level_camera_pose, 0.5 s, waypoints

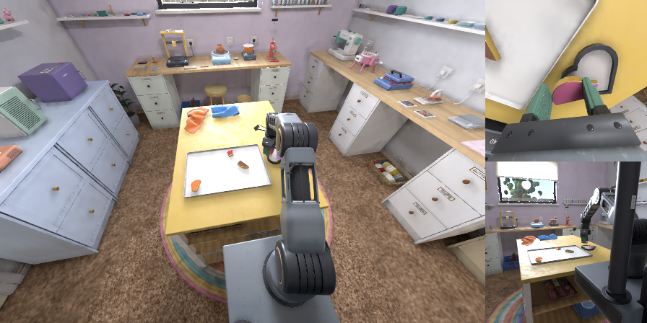R 146 623 650, 0 100 0, 55 0 83, 52. Base. Camera 701, 0 74 67, 100 0 0
R537656413500600500555500583052 B500500500

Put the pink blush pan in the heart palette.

R540657411500600499520501598048
